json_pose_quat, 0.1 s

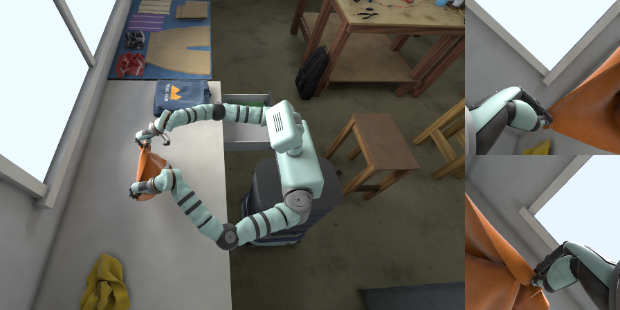R 766 -92 1033, 25 2 -97, 97 6 25, 0, tips 12 28 105, 18 39 104, 3 41 107. L 756 142 1034, 35 2 -94, -94 -6 -35, 0, tips 10 -38 104, 17 -34 102, 2 -41 107. Base. Camera 456 526 1932, -9 -53 -85, -100 7 6
{"right": {"position": [0.766, -0.092, 1.033], "rotation": [0.083, 0.680, 0.722, 0.095], "gripper": 0.000, "thumb": [0.012, 0.028, 0.105], "index": [0.018, 0.039, 0.104], "middle": [0.003, 0.041, 0.107]}, "left": {"position": [0.756, 0.142, 1.034], "rotation": [0.128, -0.717, 0.674, -0.122], "gripper": 0.000, "thumb": [0.010, -0.038, 0.104], "index": [0.017, -0.034, 0.102], "middle": [0.002, -0.041, 0.107]}, "base": [0.000, 0.000, 0.000]}

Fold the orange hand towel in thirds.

{"right": {"position": [0.764, -0.096, 1.069], "rotation": [0.090, 0.692, 0.709, 0.099], "thumb": [0.018, 0.066, 0.084], "index": [0.014, 0.017, 0.090], "middle": [0.005, 0.026, 0.097]}, "left": {"position": [0.759, 0.138, 1.068], "rotation": [0.135, -0.707, 0.683, -0.127], "thumb": [0.018, -0.070, 0.084], "index": [0.014, -0.016, 0.090], "middle": [0.005, -0.026, 0.097]}}
